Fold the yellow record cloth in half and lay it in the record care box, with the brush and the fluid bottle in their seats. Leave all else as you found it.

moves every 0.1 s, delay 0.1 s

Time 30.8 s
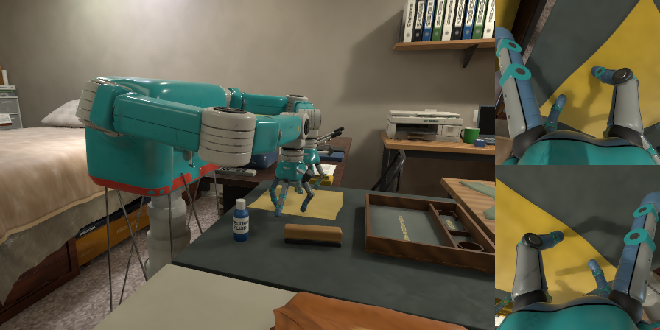C514 R534572442500600500411500545056t500465623i595500610m500534623r405500610e496517381 L554573491500600500589500455056t500535623i595500610m500465623r405500610e554512563

R499499500 L499499500
R500501500 L499501500
R500502500 L499502500
R499502500 L500502500
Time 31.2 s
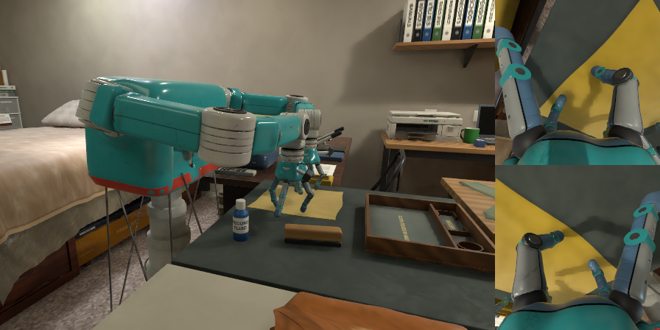C514 R534573442500600500411500545056t500465623i595500610m500534623r405500610e496517381 L553573491500600500589500455056t500535623i595500610m500465623r405500610e554513563

R499501500 L500502500
R499502500 L499502501
R500502500 L499502501
R500502500
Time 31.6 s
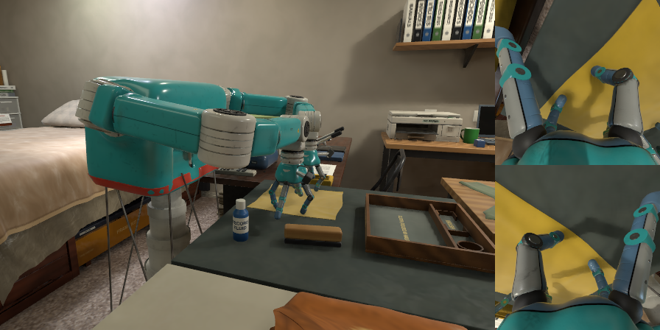C514 R534574442500600500411500545056t500465623i595500610m500534623r405500610e495518380 L554574490500600500589500455056t500535623i595500610m500465623r405500610e554513562

R500503501 L499502500
R499502501
hold
R500502500 Lt500499500m500500501
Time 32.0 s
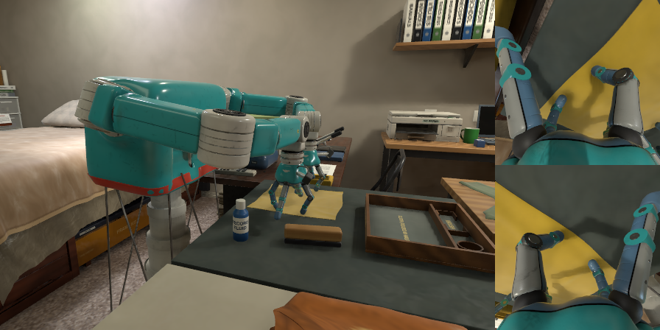C514 R534574442500600500411500545056t500465623i595500610m500534623r405500610e495518381 L554574490500600500589500455056t500535623i595500610m500465623r405500610e554513562

Rt500501500m500501501
hold
Rm500501501
Rt500505500i502500498m500496500r498500498 Lt500495500i502500499m500504501r499500499
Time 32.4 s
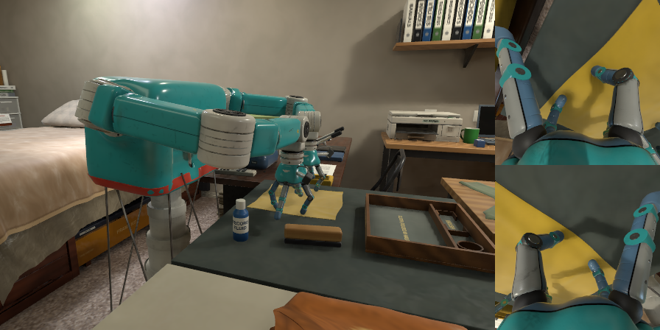C514 R534574442500600500411500545056t500465623i595500610m500534623r405500610e495518381 L554574490500600500589500455056t500535623i595500610m500465623r405500610e554513562

R500501501
Rt500505500 L499501501t500495500
Rt500500499m500495500 Lt500494500m500505500r498500498
Rr498500498 Lt500494500m500505500
